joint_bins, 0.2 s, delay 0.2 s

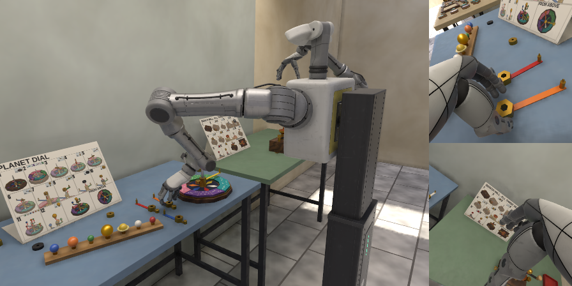R joints -9 90 58 122 98 -100 31, 409 -526 521, 0 0 -100, 100 0 0, 104, tips 9 -10 133, 25 112 135, 7 113 135, -11 113 131. L joints 83 47 -128 119 46 -81 -163, 571 285 32, 31 -2 -95, -12 -99 -1, 45, tips 14 -20 134, 25 -81 136, 7 -81 136, -11 -43 71. Torso joints 791. Base. Camera -341 1113 611, 60 -76 -26, -79 -62 -1

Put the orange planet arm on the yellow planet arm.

128 128 128 128 128 128 128 255 128 128 128 128 128 128 128 128 128 128 128 128 128 127 128 127 129 128 128 72 129 122 128 128 134 128 128 134 128 128 128 128 128 128 128 128
